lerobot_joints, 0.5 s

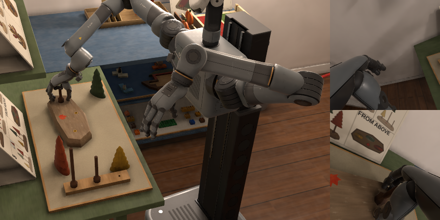R joints 82 98 -106 107 -122 42 -106, 522 -413 65, 0 1 -100, 88 -47 0, 47, tips 17 15 124, 26 78 124, 6 78 125, -13 40 66. L joints 67 130 -29 140 109 -75 59, 416 314 417, 0 0 -100, -96 -28 0, 96, tips 17 13 122, 29 -106 123, 6 -107 125, -18 -107 121. Torso joints 627. Camera 964 1304 1297, -40 -70 -59, -89 46 5
{"right_j1.pos": 82.5, "right_j2.pos": 98.5, "right_j3.pos": -105.7, "right_j4.pos": 106.9, "right_j5.pos": -122.0, "right_j6.pos": 42.1, "right_j7.pos": -105.7, "right_grip.pos": 49, "right_thumb_x.pos": 17.1, "right_thumb_y.pos": 14.8, "right_thumb_z.pos": 123.7, "right_index_x.pos": 26.4, "right_index_y.pos": 78.1, "right_index_z.pos": 124.4, "right_middle_x.pos": 5.6, "right_middle_y.pos": 78.4, "right_middle_z.pos": 124.6, "right_ring_x.pos": -13.1, "right_ring_y.pos": 40.3, "right_ring_z.pos": 66.3, "left_j1.pos": 66.5, "left_j2.pos": 129.8, "left_j3.pos": -29.2, "left_j4.pos": 139.8, "left_j5.pos": 109.0, "left_j6.pos": -75.5, "left_j7.pos": 58.9, "left_grip.pos": 100, "left_thumb_x.pos": 16.9, "left_thumb_y.pos": 12.6, "left_thumb_z.pos": 122.0, "left_index_x.pos": 29.1, "left_index_y.pos": -106.0, "left_index_z.pos": 123.5, "left_middle_x.pos": 5.6, "left_middle_y.pos": -106.9, "left_middle_z.pos": 124.6, "left_ring_x.pos": -18.0, "left_ring_y.pos": -107.0, "left_ring_z.pos": 121.0, "t1.pos": 627.1}

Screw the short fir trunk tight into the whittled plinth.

{"right_j1.pos": 82.3, "right_j2.pos": 98.0, "right_j3.pos": -105.4, "right_j4.pos": 106.8, "right_j5.pos": -122.5, "right_j6.pos": 43.0, "right_j7.pos": -104.0, "right_grip.pos": 38, "right_thumb_x.pos": 17.0, "right_thumb_y.pos": 22.6, "right_thumb_z.pos": 123.7, "right_index_x.pos": 25.4, "right_index_y.pos": 71.1, "right_index_z.pos": 124.4, "right_middle_x.pos": 5.6, "right_middle_y.pos": 70.3, "right_middle_z.pos": 124.6, "right_ring_x.pos": -13.3, "right_ring_y.pos": 40.0, "right_ring_z.pos": 65.9, "left_j1.pos": 66.5, "left_j2.pos": 129.7, "left_j3.pos": -29.1, "left_j4.pos": 139.7, "left_j5.pos": 108.9, "left_j6.pos": -75.5, "left_j7.pos": 59.0, "left_grip.pos": 100, "left_thumb_x.pos": 16.9, "left_thumb_y.pos": 12.6, "left_thumb_z.pos": 122.0, "left_index_x.pos": 29.1, "left_index_y.pos": -106.0, "left_index_z.pos": 123.5, "left_middle_x.pos": 5.6, "left_middle_y.pos": -106.9, "left_middle_z.pos": 124.6, "left_ring_x.pos": -18.0, "left_ring_y.pos": -107.0, "left_ring_z.pos": 121.0, "t1.pos": 627.1}
